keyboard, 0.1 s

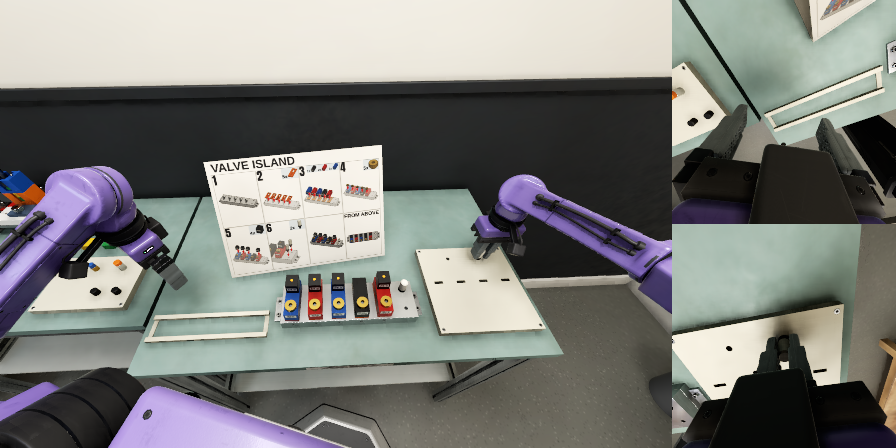R 388 568 399, 0 100 0, 100 0 4, 16. L -359 464 282, 0 100 0, 84 0 -54, 92. Base. Head 14 49. Camera 612, 0 75 66, 100 0 0

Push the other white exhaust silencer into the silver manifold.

R> r4 x16
